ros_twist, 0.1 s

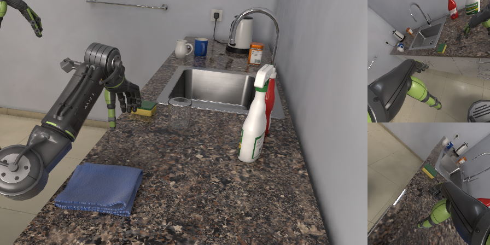R 530 -238 106, 5 -1 -100, 71 70 3, 88, tips 15 -5 124, 21 98 126, 4 98 125, -12 99 122, -28 99 105. L 351 58 286, 0 0 -100, -100 0 0, 96, tips 15 12 123, 21 -106 124, 4 -106 125, -13 -107 122, -28 -104 102. Camera 189 -991 504, 54 71 -45, 81 -58 6

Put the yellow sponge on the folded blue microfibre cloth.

right_twist: {linear: {x: 0.154, y: 0.175, z: -0.003}, angular: {x: -0.03, y: -0.07, z: -0.07}}
right_gripper: {position: 0.088}
right_thumb: {thumb_x: 0.000, thumb_y: 0.000, thumb_z: 0.000}
right_index: {index_x: 0.000, index_y: 0.000, index_z: 0.000}
right_middle: {middle_x: 0.000, middle_y: 0.000, middle_z: 0.000}
right_ring: {ring_x: 0.000, ring_y: 0.000, ring_z: 0.000}
right_little: {little_x: 0.000, little_y: 0.000, little_z: 0.000}
left_twist: {linear: {x: 0.000, y: 0.000, z: 0.000}, angular: {x: 0.00, y: 0.00, z: 0.00}}
left_gripper: {position: 0.096}
left_thumb: {thumb_x: 0.000, thumb_y: 0.000, thumb_z: 0.000}
left_index: {index_x: 0.000, index_y: 0.000, index_z: 0.000}
left_middle: {middle_x: 0.000, middle_y: 0.000, middle_z: 0.000}
left_ring: {ring_x: 0.000, ring_y: 0.000, ring_z: 0.000}
left_little: {little_x: 0.000, little_y: 0.000, little_z: 0.000}
